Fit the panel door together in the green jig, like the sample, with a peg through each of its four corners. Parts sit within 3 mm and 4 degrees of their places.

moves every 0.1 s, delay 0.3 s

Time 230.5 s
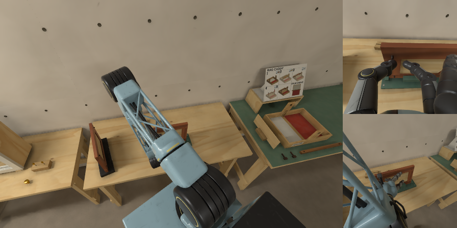C548 R470739413486547587599500515014t500480676i530619662m500517678r470625657e446599382

R500500501i500507494
hold
Ri500503497
Ri500503497
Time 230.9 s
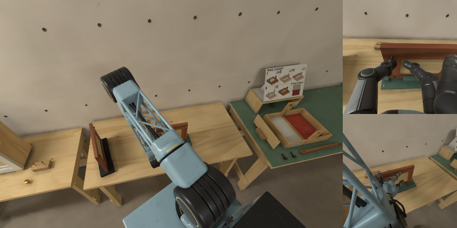C548 R469739414486547587599500515014t500480676i530619662m500517678r470625657e446600381

hold
Ri500505496
hold
hold
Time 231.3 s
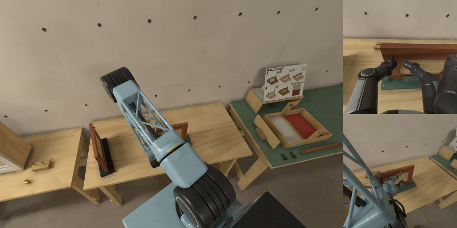C548 R469739414486547587599500515014t500480676i530621661m500517678r470625657e446600381

R501499498t500498500i500501499m500502500
R501499495t500496500m500504500
R502496491
R503492488499500500500
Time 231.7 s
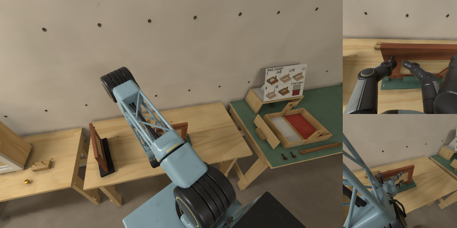C548 R469739414486547587599500515014t500480676i530625657m500517678r470625657e446600381

R503485486495499499500t500499500
R503479487490498498500e509454491
R502476490486498497500e509438482
R502475493483497497500e508433473
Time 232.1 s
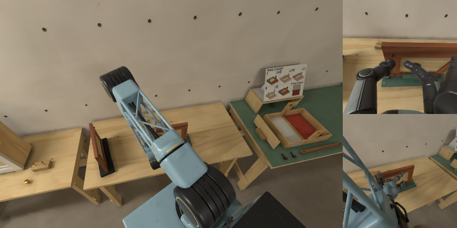C548 R471737410486548587599500515021t500477676i530625657m500521678r470625657e446599381

R501476497482498497500e509431468
R502477502482499496500e515434468
R502479506482499496500
R502480511482499496500
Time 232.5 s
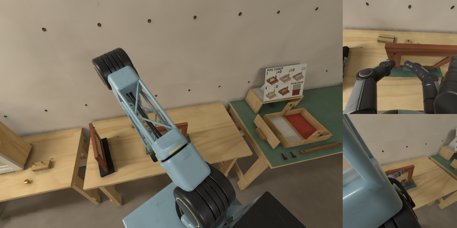C548 R471728406485564575598500519021t500477676i530625657m500521678r470625657e448577374

R503482515481500496500
R503483517481500496500
R502485519482499496500
R501488522483497495500
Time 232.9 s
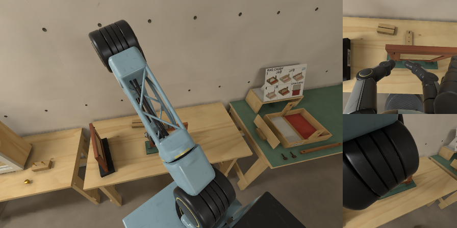C548 R472720408488581557598500520021t500477676i530625657m500521678r470625657e458553364

R501493526484493495500
R501497531486490494500
R502500534487488494500
R500501536487488495500
